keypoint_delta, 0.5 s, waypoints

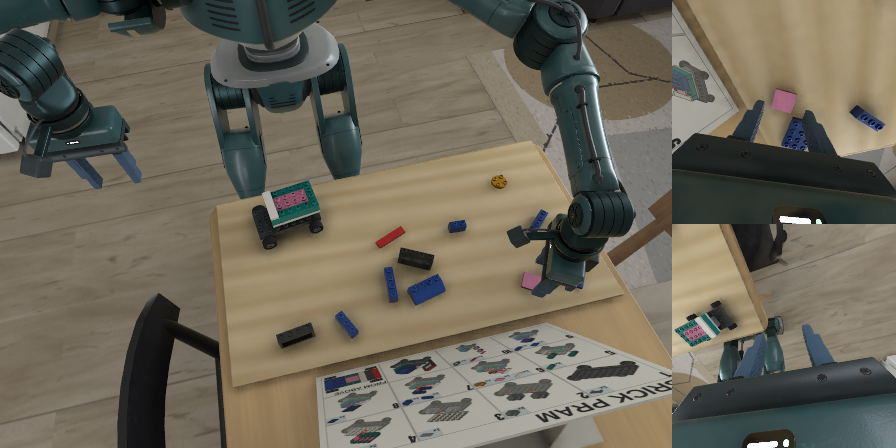R -368 511 393, 0 100 0, -99 0 -16, 50. L 337 708 298, 0 100 0, 33 0 94, 54. Base. Camera 752, -4 86 50, 100 4 0

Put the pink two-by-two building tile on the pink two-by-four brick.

R501500499 L492514500503500499497500501 B500500500
